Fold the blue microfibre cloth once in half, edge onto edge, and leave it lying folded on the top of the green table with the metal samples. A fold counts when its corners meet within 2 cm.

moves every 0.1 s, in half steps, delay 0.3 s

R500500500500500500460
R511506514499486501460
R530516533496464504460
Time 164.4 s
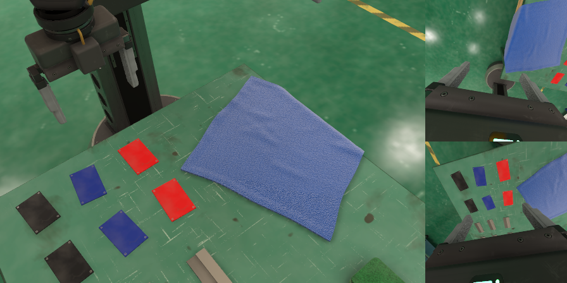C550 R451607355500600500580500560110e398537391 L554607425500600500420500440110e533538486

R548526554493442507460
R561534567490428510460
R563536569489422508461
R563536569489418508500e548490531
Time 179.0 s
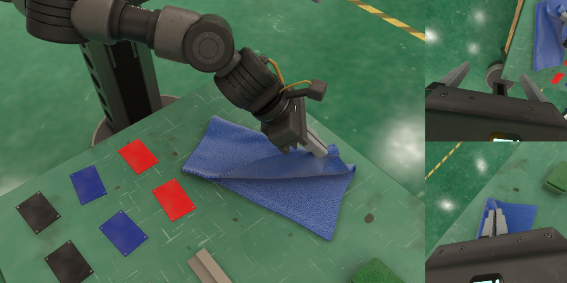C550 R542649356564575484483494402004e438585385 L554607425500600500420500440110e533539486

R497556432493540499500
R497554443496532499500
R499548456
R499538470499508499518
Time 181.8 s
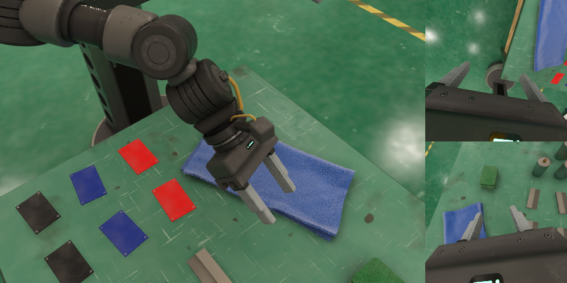C550 R515642330551576459446490416050e421577376 L554607425500600500420500440110e533539486

R401562604531502537500
R408566597530502535500
R419566586525502531500e497506497
R435566568520500526500
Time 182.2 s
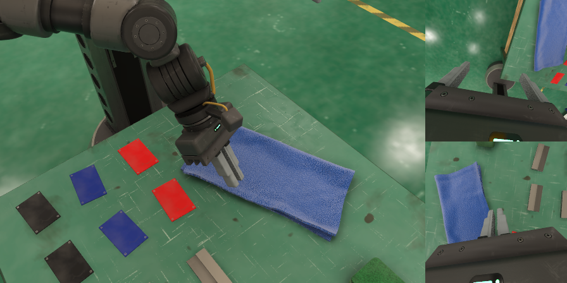C550 R497652350533590472447494415000e415574374 L554607425500600500420500440110e533539486

R450562552513500518500
R470552532508500511500
R483540520
R489522514
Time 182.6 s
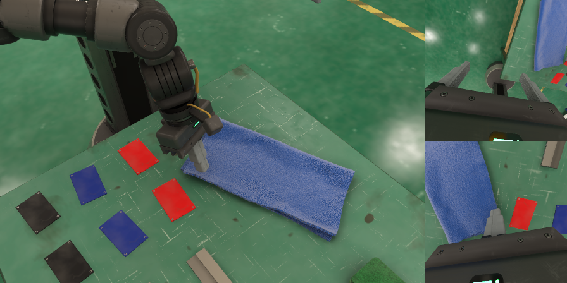C550 R484664363518597484448496415000e414576373 L554607425500600500420500440110e533539486

R487510516
R484502518
R483496517
R489470511
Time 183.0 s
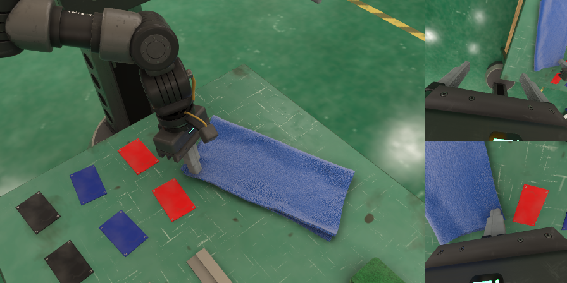C550 R481669367515598486448496415000e414579372 L554607425500600500420500440110e533539486

R494440503500500500540
R494412494500500500540
R487404487500500500540
R483410480500500500540
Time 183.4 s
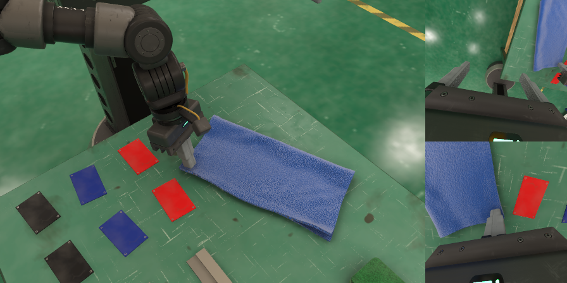C550 R479664369516598486448496415000e411576372 L554607425500600500420500440110e533539486

R477424474500500500531
R473444470
R476462473
R484480482
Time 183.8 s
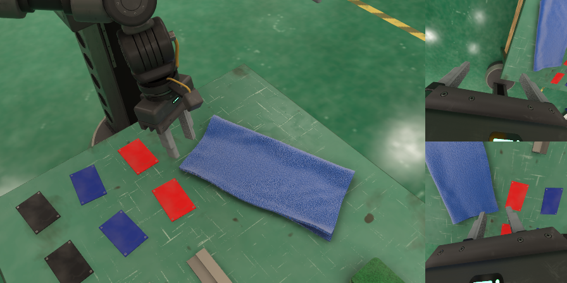C550 R476647365516598486448496415058e405566374 L554607425500600500420500440110e533539486

hold
R499500499
hold
hold
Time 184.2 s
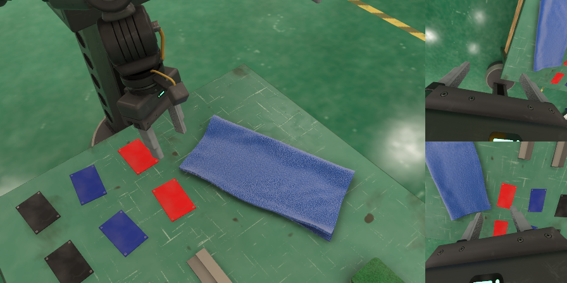C550 R472642361516598486448496415060e402563374 L553607425500600500420500440110e533539486

hold
hold
hold
hold
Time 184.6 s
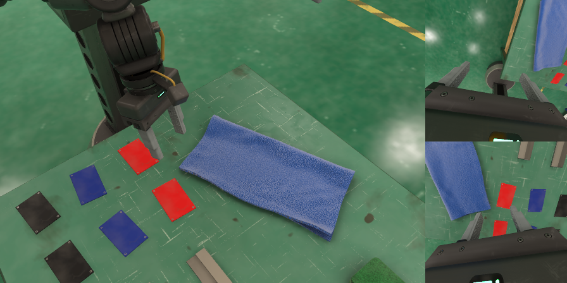C550 R472642361516598486448496415060e402563374 L554607425500600500420500440110e533539486

hold
hold
hold
hold
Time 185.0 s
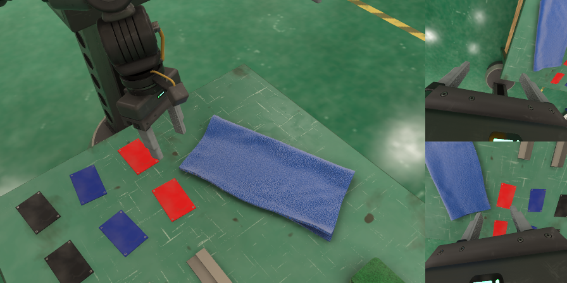C550 R472642361516598486448496415060e402563374 L554607425500600500420500440110e533539486

done
